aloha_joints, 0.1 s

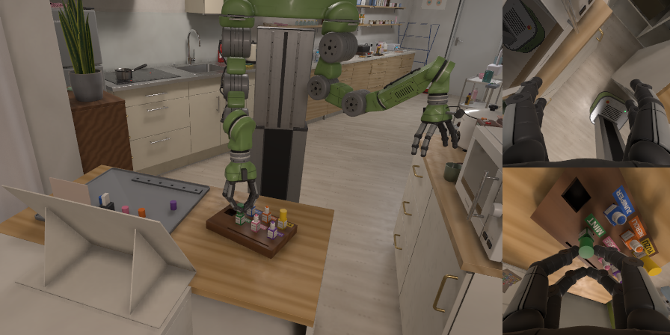R joints -6 12 32 68 137 128 33, 595 -127 103, 16 6 -99, -32 95 1, 17, tips 18 -16 147, 18 17 147, -18 6 144, -18 -6 144. L joints 45 -16 83 60 69 -158 140, 391 510 253, 15 15 -98, 46 -89 -6, 126, tips 18 74 147, 18 -74 147, -18 -74 147, -18 74 147. Torso joints 805. Base. Camera 1491 -75 672, -90 -3 -43, -5 100 4
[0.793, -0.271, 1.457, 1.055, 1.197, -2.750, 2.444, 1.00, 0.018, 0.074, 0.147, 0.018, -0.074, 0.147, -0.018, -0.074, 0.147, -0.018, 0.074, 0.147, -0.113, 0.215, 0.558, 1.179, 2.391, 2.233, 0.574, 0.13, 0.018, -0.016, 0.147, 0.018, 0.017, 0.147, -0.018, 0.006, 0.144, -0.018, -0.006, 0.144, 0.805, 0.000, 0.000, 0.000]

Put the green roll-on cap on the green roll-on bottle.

[0.792, -0.271, 1.457, 1.054, 1.197, -2.750, 2.444, 1.00, 0.018, 0.074, 0.147, 0.018, -0.074, 0.147, -0.018, -0.074, 0.147, -0.018, 0.074, 0.147, -0.131, 0.224, 0.524, 1.209, 2.329, 2.236, 0.896, 0.02, 0.018, -0.003, 0.142, 0.018, -0.002, 0.140, -0.018, -0.003, 0.140, -0.018, 0.003, 0.140, 0.805, 0.000, 0.000, 0.000]
